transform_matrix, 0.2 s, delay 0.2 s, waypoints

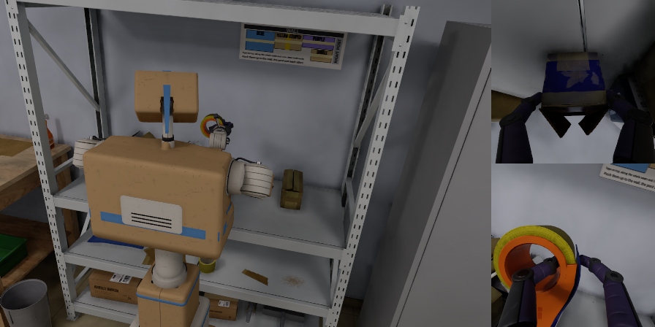R 578 -33 426, 98 17 -4, 18 -95 25, 20, tips 0 -22 145, 0 14 146. L 539 23 92, 70 -14 -70, 19 98 0, 95, tips 0 57 146, 0 -54 147. Base. Camera -930 -400 976, 89 15 -43, 20 -98 7
right matrix: 0.000 0.175 0.985 0.578 0.250 -0.953 0.170 -0.033 0.968 0.247 -0.044 0.426; gripper: 0.020; thumb: 0.000 -0.022 0.145; index: 0.000 0.014 0.146
left matrix: -0.690 0.194 0.697 0.539 0.136 0.981 -0.138 0.023 -0.711 0.000 -0.703 0.092; gripper: 0.095; thumb: 0.000 0.057 0.146; index: 0.000 -0.054 0.147
base: 0.000 0.000 0.000

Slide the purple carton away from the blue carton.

right matrix: -0.003 0.174 0.985 0.579 0.254 -0.952 0.169 -0.032 0.967 0.251 -0.041 0.426; gripper: 0.005; thumb: 0.000 0.006 0.132; index: 0.000 -0.024 0.122
left matrix: -0.617 0.484 0.621 0.469 0.343 0.875 -0.341 0.019 -0.708 0.002 -0.706 0.092; gripper: 0.080; thumb: 0.000 0.034 0.146; index: 0.000 -0.020 0.144
base: 0.000 0.000 -0.001
